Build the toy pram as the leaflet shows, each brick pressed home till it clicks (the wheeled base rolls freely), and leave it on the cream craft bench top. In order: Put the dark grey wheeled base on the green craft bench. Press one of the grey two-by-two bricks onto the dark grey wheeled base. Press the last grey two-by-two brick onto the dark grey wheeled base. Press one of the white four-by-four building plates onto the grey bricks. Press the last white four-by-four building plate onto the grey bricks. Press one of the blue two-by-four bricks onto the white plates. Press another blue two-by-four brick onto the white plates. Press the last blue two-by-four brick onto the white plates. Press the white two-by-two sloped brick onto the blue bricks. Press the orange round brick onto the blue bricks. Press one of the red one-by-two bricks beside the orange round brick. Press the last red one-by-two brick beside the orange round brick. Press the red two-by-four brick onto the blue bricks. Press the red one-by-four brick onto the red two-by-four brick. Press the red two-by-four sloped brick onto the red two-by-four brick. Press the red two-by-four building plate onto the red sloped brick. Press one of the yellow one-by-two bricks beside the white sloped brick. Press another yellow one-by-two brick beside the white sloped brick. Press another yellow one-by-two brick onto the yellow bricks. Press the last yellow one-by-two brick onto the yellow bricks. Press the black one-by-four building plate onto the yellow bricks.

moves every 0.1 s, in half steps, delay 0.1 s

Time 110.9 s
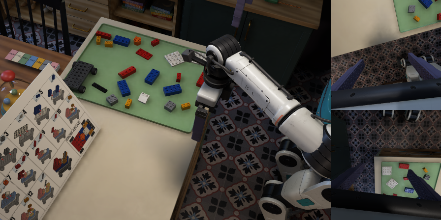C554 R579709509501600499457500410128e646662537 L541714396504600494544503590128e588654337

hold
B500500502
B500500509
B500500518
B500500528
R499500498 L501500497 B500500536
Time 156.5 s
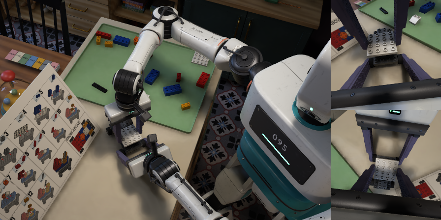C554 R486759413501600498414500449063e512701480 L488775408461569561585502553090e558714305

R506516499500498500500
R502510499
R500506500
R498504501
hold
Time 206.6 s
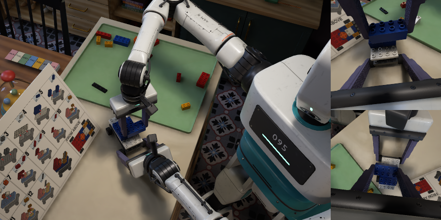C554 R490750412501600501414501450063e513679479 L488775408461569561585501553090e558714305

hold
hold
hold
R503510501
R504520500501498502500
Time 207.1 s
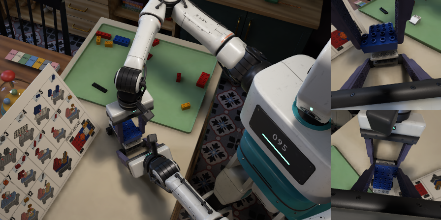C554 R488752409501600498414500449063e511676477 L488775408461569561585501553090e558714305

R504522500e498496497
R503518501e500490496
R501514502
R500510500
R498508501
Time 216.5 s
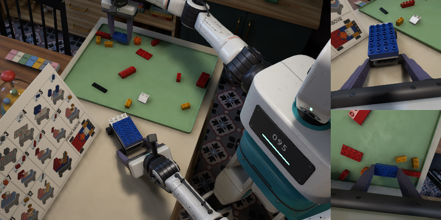C554 R474766533499600499404499529063e538706498 L488775408461569561585501553090e558714305

R507468407499478498500
R507484398499476498500
R505490395499476498500
R504492390496476498500
R506494389496476498500
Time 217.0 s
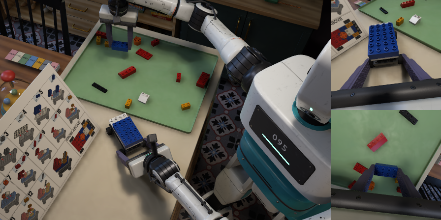C554 R475757509499600500400499510063e545712499 L488775408461569561585501553090e558714305

R509496390497476499500
R509494390497476499500
R508492393496476498500
R507494395496474498500
R505496395497474499500
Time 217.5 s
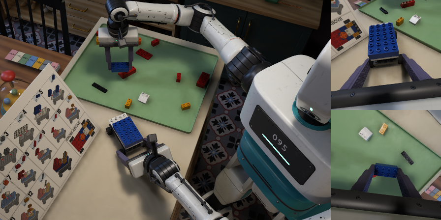C554 R476755480500600500401500487063e543712498 L488775408461569561585501553090e558714305

R502496394497476499500
R504496393497476499500
R504494390497476499500
R506494389497476499500
R505496392497476499500
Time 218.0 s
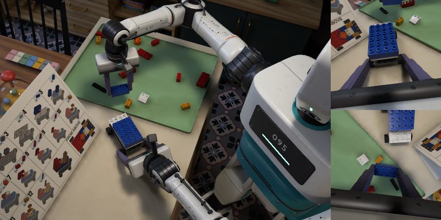C554 R477753452500600500406500465063e532702495 L488775408461569561585501553090e558714305

R505496406497478499500
R504496425497482499500
R502498452497488499500
R499500479
hold
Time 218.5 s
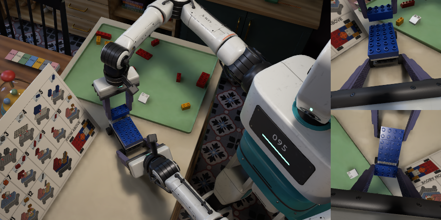C554 R477752430500600500414500448063e521687488 L488775408461569561585501553090e558714305

R500500500
hold
hold
hold
hold
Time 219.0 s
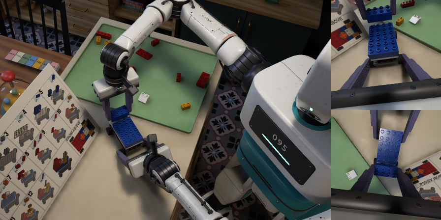C554 R477752430501600499414500448063e520687488 L488775408461569561585501553090e558714305

R498510501
R499520503
R499522503
R500520500
R500516500
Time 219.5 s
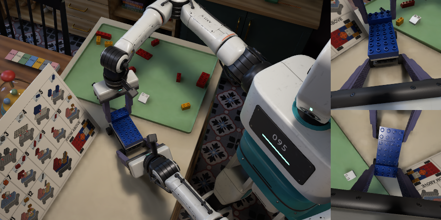C554 R477756430501600499414500448063e520687488 L488775408461569561585501553090e558714305

R500510500
R500506500
R501504497
hold
hold
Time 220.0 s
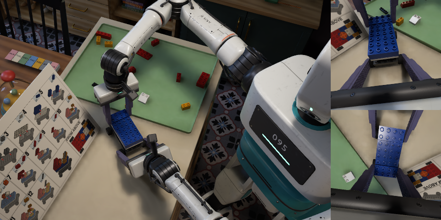C554 R477758430501600499414500448063e520687488 L488775408461569561585501553090e558714305

R499502503
R498502504
R497502502
R498502497
R500502496
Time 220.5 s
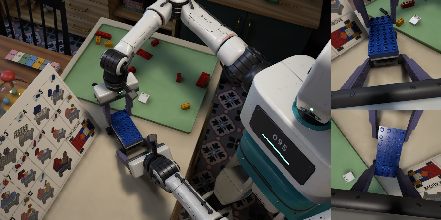C554 R477759430501600499414500448063e520687488 L488775408461569561585501553090e558714305

R502502496
R503504501
R503504505
R500504504
R498504504
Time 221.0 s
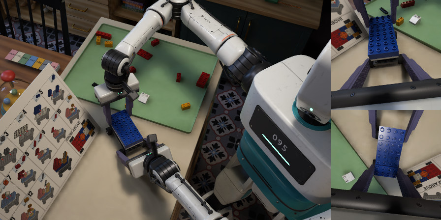C554 R477759430500600498414499448063e520688488 L488775408461569561585502553090e558714305

hold
R500504500
R502510499
R503516501
R502522503
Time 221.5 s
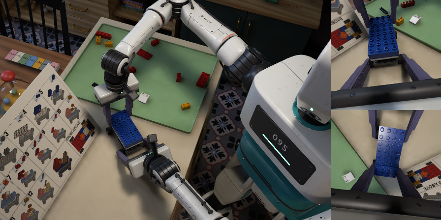C554 R477759430500600499414500448063e520687488 L488775408461569561585501553090e558714305

R501526506
R501528506
R502526503
hold
R503526505
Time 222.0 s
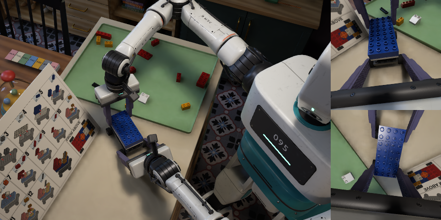C554 R477760430500600498415499448063e520687488 L489775408460569561585501553090e558714305

R503524505
R503522505
R500512504
R499502503
R499500503
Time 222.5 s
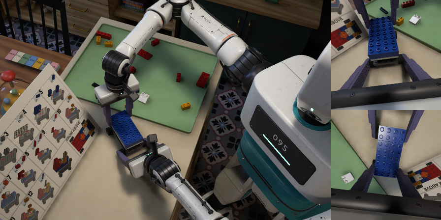C554 R477760430500600498415499448063e520688488 L488775408460569561585501553090e558714305

hold
hold
R500500500
hold
R500500500502500499514
R500500500502500499509
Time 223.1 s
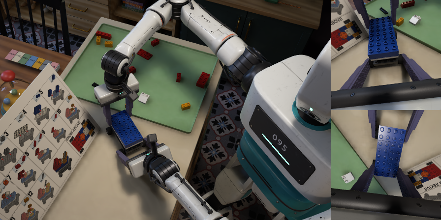C554 R477759430500600499414500448063e520687488 L488775408461569561585501553090e558714305

R500500500500500500500
hold
hold
hold
R500486500
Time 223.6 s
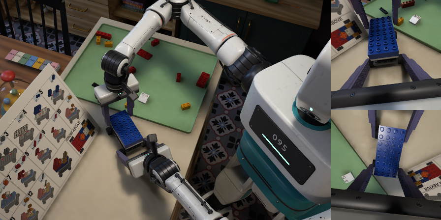C554 R477759430500600499414500448072e520687488 L488775408461569561585501553090e558714305

R502460499
R506450506500508500500
R515462521500520500500
R521480534500530500500
R524498539502536499500
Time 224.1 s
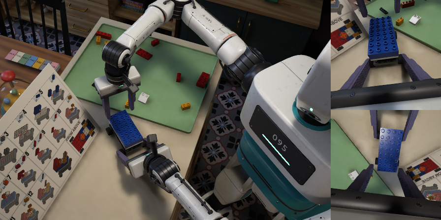C554 R478752431500600499412499452072e523689490 L488775408461569561585501553090e558714305

R524510539502536499500
R524514539500536500500
R525516541500536500500
R524518539502536499500
R524518539502536499500e539542511
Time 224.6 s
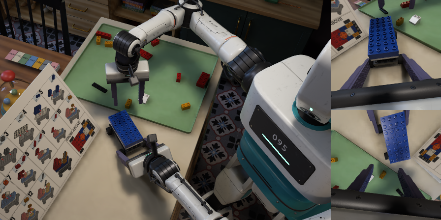C554 R486753442499600498401499487072e533705495 L488775408461569561585501553090e558714305

R525520541502536499500e545538513
R526520543502536499500e548530513
R525520541500538500500e548526511
R524520539500536500500
R524520539502536499500
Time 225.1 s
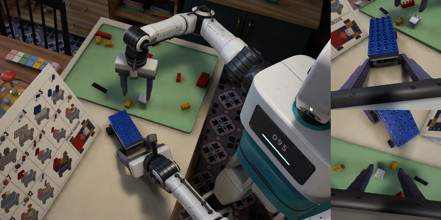C554 R493758452499600498403499522072e545715498 L488775408461569561585501553090e558714305

R521518534502532499500
R516514527500526500500
R511510519500516500500
hold
hold
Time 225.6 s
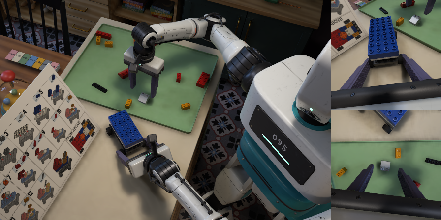C554 R499762460499600499412500547072e555722499 L488775408461569561585501553090e558714305

hold
R500524500500500500476
R503546501
R503550501
R502542499
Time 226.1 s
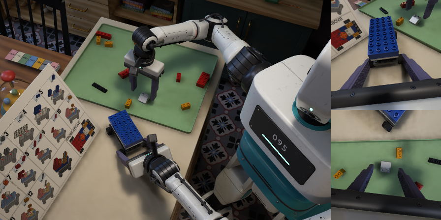C554 R499767460499600499412500547072e557723498 L488775408461569561585501553090e558714305

R502526499
hold
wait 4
R500500500500500500460
R500500500500500500460
R500500500500500500460
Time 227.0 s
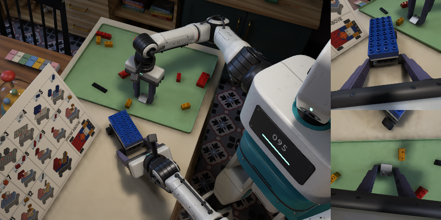C554 R499773460499600499412499547048e559724498 L488775408461569561585501553090e558714305

hold
R500500500500500500463
hold
R499486503
R499462503
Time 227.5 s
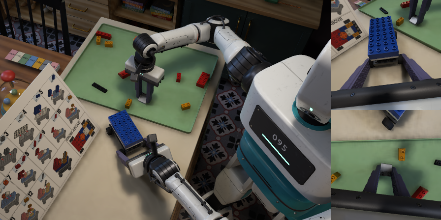C554 R499773460499600499412500547031e559724498 L488775408461569561585501553090e558714305

R498444497500506500500
R496436486502520499500e467466508
R492442479501530497500e461454509
R491454477499534498500e464470503
R490464480500536500500e469480500
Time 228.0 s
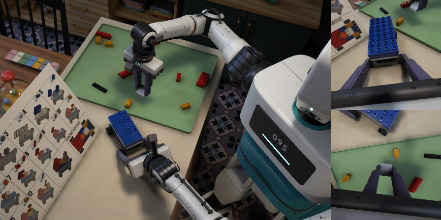C554 R498758457499600499421500561031e553718499 L488775408461569561585501553090e558714305

R490468480500536500500
R489470478500534500500
R489474478500534500500
R489476478500536500500
R488478479498536501500
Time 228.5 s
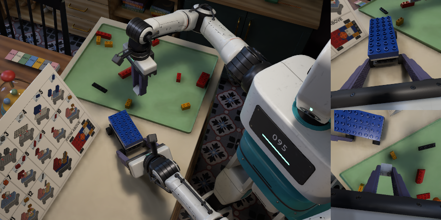C554 R495750450499600500446499584031e544712499 L488775408461569561585501553090e558714305

R486480480498536501500
R485484479500536500500
R487488478500536500500
R489490478500536500500
R489492478498536501500
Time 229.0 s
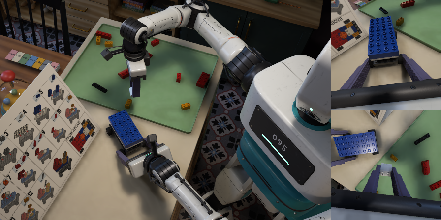C554 R491745443499600500478499597031e537706497 L488775408461569561585501553090e558714305

R489494478498534501500
R489498478500534500500
R489500478500536500500
R489502478500536500500
R488502479498536501500
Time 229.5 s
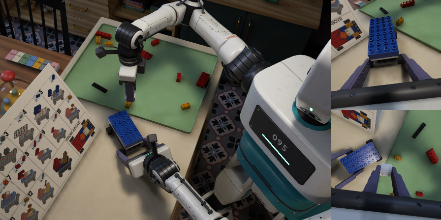C554 R487744437499600501511499599031e532701495 L488775408461569561585501553090e558714305

R489502478498536501500
R489504478498534501500
R490506480500534500500
R490508480500536500500
R490510480500536500500
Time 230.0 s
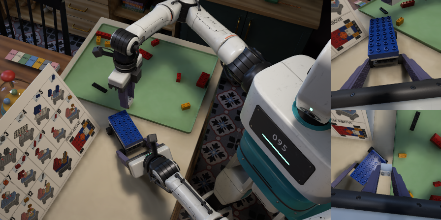C554 R483746431499600501544500590031e527695493 L488775408461569561585501553090e558714305

R490510480500536500500
R489510478500536500500
R489512478498536501500
R489512478498534501500
R489512478500534500500
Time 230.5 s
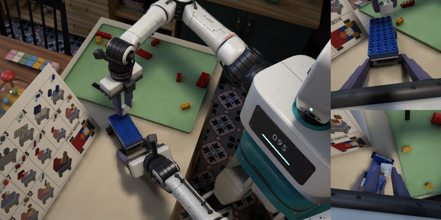C554 R479749425499600501572500570031e523690490 L488775408461569561585501553090e558714305

R491512482500530500500
R493508485498524501500
R495504491498516501500
R498502497500508500500
hold
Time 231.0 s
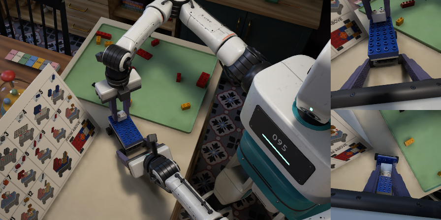C554 R476751421499600501586500552031e519686487 L488775408461569561585501553090e558714305

hold
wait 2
R500508500
R501516497
R501516497
R502510499
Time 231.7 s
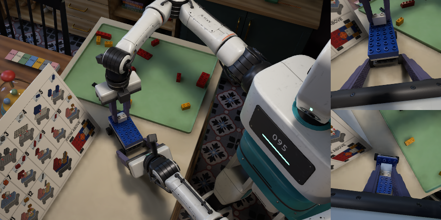C554 R477753421499600501586500551031e519686487 L488775408461569561585501553090e558714305

R501506502
hold
hold
R498504504
R496504500
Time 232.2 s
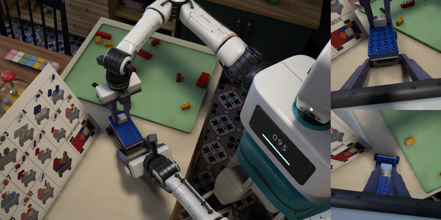C554 R477754421499600501586500552031e519686487 L488775408461569561585501553090e558714305

R496504498
R500504496
R502504496
R503504501
R502504503
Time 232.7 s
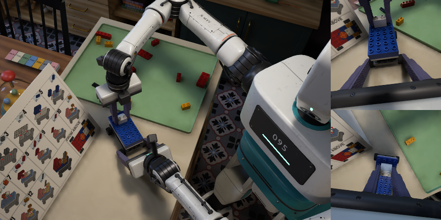C554 R477754421499600502586500551031e519685486 L488775408461569561585501553090e558714305

R499504505
R496506505
R497506502
R499506498
R500510500
